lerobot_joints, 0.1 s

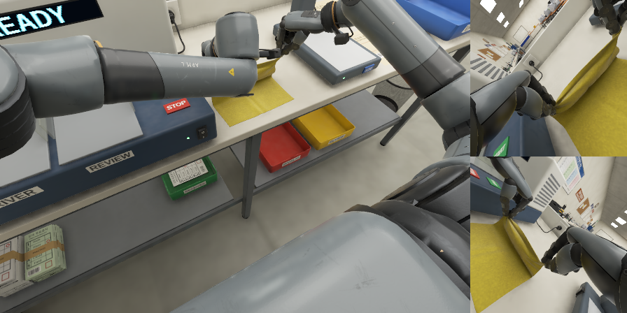R joints 7 70 8 97 100 -57 -34, 592 -432 897, 28 20 -94, 77 54 34, 0, tips 12 44 122, 23 47 124, 6 45 63, -14 43 56. L joints 106 4 -99 73 59 -67 93, 595 -239 880, 19 10 -98, -97 18 -17, 0, tips 16 -36 125, 24 -49 125, 6 -49 125, -14 -43 56. Torso joints 531. Head -28 56. Camera 113 -34 1274, 49 -26 -83, -47 -88 0
{"right_j1.pos": 7.2, "right_j2.pos": 69.8, "right_j3.pos": 8.2, "right_j4.pos": 96.9, "right_j5.pos": 100.5, "right_j6.pos": -57.3, "right_j7.pos": -33.7, "right_grip.pos": 0, "right_thumb_x.pos": 12.3, "right_thumb_y.pos": 44.0, "right_thumb_z.pos": 122.4, "right_index_x.pos": 23.5, "right_index_y.pos": 47.2, "right_index_z.pos": 123.7, "right_middle_x.pos": 5.6, "right_middle_y.pos": 44.7, "right_middle_z.pos": 63.4, "right_ring_x.pos": -13.5, "right_ring_y.pos": 42.6, "right_ring_z.pos": 56.3, "left_j1.pos": 106.3, "left_j2.pos": 3.7, "left_j3.pos": -98.9, "left_j4.pos": 72.5, "left_j5.pos": 59.5, "left_j6.pos": -67.4, "left_j7.pos": 92.5, "left_grip.pos": 0, "left_thumb_x.pos": 16.3, "left_thumb_y.pos": -35.8, "left_thumb_z.pos": 125.0, "left_index_x.pos": 23.7, "left_index_y.pos": -49.4, "left_index_z.pos": 124.5, "left_middle_x.pos": 5.6, "left_middle_y.pos": -49.0, "left_middle_z.pos": 125.4, "left_ring_x.pos": -13.6, "left_ring_y.pos": -42.8, "left_ring_z.pos": 55.9, "t1.pos": 531.0, "pan.pos": -28.0, "tilt.pos": 55.9}

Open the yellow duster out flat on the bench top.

{"right_j1.pos": 3.1, "right_j2.pos": 69.3, "right_j3.pos": 10.6, "right_j4.pos": 99.1, "right_j5.pos": 100.6, "right_j6.pos": -56.5, "right_j7.pos": -34.3, "right_grip.pos": 0, "right_thumb_x.pos": 18.3, "right_thumb_y.pos": 55.4, "right_thumb_z.pos": 118.4, "right_index_x.pos": 22.9, "right_index_y.pos": 36.7, "right_index_z.pos": 118.8, "right_middle_x.pos": 5.6, "right_middle_y.pos": 44.7, "right_middle_z.pos": 63.7, "right_ring_x.pos": -13.3, "right_ring_y.pos": 41.8, "right_ring_z.pos": 56.9, "left_j1.pos": 105.8, "left_j2.pos": 3.8, "left_j3.pos": -99.3, "left_j4.pos": 74.4, "left_j5.pos": 58.4, "left_j6.pos": -68.1, "left_j7.pos": 94.4, "left_grip.pos": 0, "left_thumb_x.pos": 17.9, "left_thumb_y.pos": -51.5, "left_thumb_z.pos": 120.7, "left_index_x.pos": 22.8, "left_index_y.pos": -42.7, "left_index_z.pos": 121.9, "left_middle_x.pos": 5.6, "left_middle_y.pos": -42.6, "left_middle_z.pos": 121.6, "left_ring_x.pos": -13.4, "left_ring_y.pos": -42.6, "left_ring_z.pos": 56.1, "t1.pos": 530.9, "pan.pos": -27.9, "tilt.pos": 55.9}
